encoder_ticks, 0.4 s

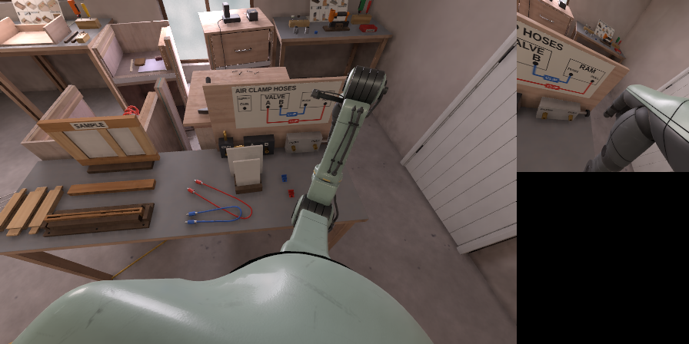R joints -4 42 110 0 -114 2, 703 60 1128, 3 2 -100, 100 4 3, 74, tips 20 -10 148, 19 113 152, 8 53 90, -13 48 80. Torso joints 629. Base. Head 28 53. Camera 96 35 1601, 53 28 -80, 47 -88 0
2005,2530,3302,2043,755,2067,74,20,-10,148,19,113,152,8,53,90,-13,48,80,629,0,0,2048,2371,2654

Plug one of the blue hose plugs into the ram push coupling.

1991,2358,3510,2190,835,2059,55,20,8,149,20,106,150,8,53,90,-13,48,80,629,0,0,2048,2370,2654
